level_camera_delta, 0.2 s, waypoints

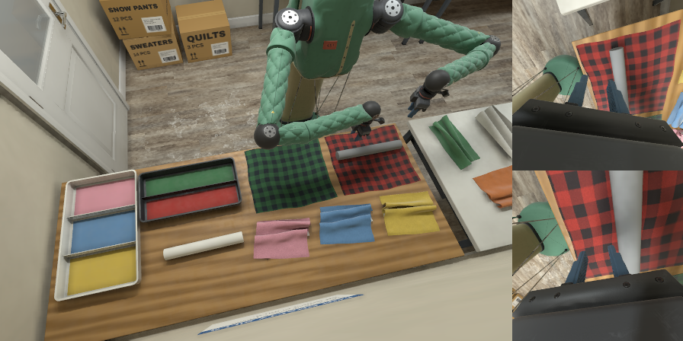R 531 1186 770, 0 100 0, 21 0 -98, 38. L 766 1047 819, 0 100 0, -27 0 -96, 36. Base. Camera 1272, 1 90 43, 100 -1 0

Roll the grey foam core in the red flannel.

R490506509501500500503 L485524508499481501500
